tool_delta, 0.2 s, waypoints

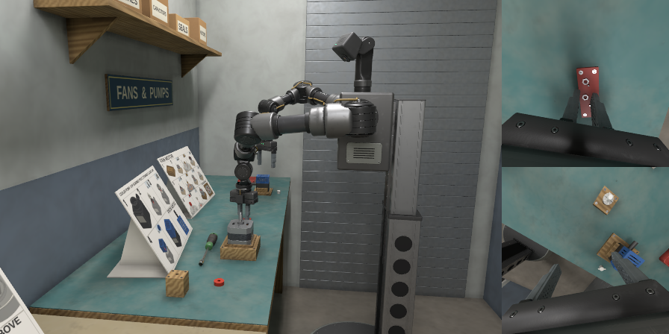R 79 358 1983, 0 100 0, -63 -1 77, 94. L -29 523 1596, 0 100 0, 91 0 -42, 21. Base. Camera 1344, 0 19 98, 100 0 0

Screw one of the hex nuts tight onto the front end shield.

R500500500 L499500500500500500479 B500500500
